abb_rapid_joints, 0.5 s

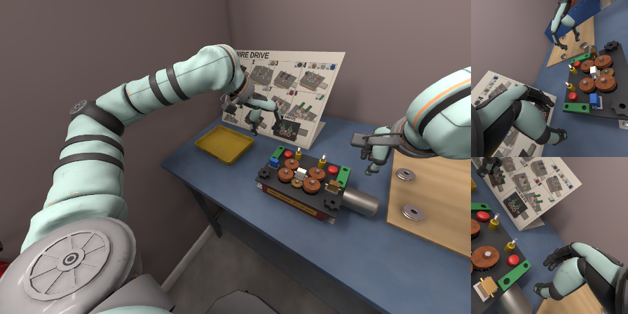R joints 109 50 -72 112 99 -102 112, 525 -32 127, 0 0 -100, 99 13 0, 33, tips 13 16 104, 20 61 106, 6 62 106. L joints 86 84 -52 112 120 -75 28, 525 215 144, 0 1 -100, -71 70 0, 44, tips 13 -11 104, 20 -68 105, 5 -67 105. Torso joints 159. Base. Camera 192 52 413, 54 47 -70, 55 -83 -13
T_ROB_R: MoveAbsJ [108.8,50.5,-71.6,112.4,99.1,-101.5,111.9], vmax, fine, tool0;
T_ROB_R: g_MoveTo 32.7;
T_ROB_R: Set_thumb [12.9,16.5,104.2];
T_ROB_R: Set_index [20.2,61.4,105.7];
T_ROB_R: Set_middle [5.7,62.2,105.6];
T_ROB_L: MoveAbsJ [85.9,84.1,-52.2,112.2,119.6,-74.7,27.7], vmax, fine, tool0;
T_ROB_L: g_MoveTo 43.7;
T_ROB_L: Set_thumb [12.8,-11.2,104.5];
T_ROB_L: Set_index [19.7,-67.6,105.5];
T_ROB_L: Set_middle [5.3,-67.4,105.1];
Set_torso [158.6];
Set_base [0.0,0.0,0.0];

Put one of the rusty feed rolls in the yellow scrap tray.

T_ROB_R: MoveAbsJ [89.1,69.4,-60.3,119.6,94.1,-80.9,70.6], vmax, fine, tool0;
T_ROB_R: g_MoveTo 32.6;
T_ROB_R: Set_thumb [13.0,16.6,104.2];
T_ROB_R: Set_index [20.2,61.3,105.8];
T_ROB_L: MoveAbsJ [91.4,66.7,-54.7,110.3,124.0,-77.6,18.1], vmax, fine, tool0;
T_ROB_L: g_MoveTo 43.8;
T_ROB_L: Set_thumb [12.8,-11.6,104.6];
T_ROB_L: Set_index [19.6,-67.2,106.0];
T_ROB_L: Set_middle [5.2,-67.6,105.8];
Set_torso [159.8];
Set_base [-0.1,-0.1,0.0];
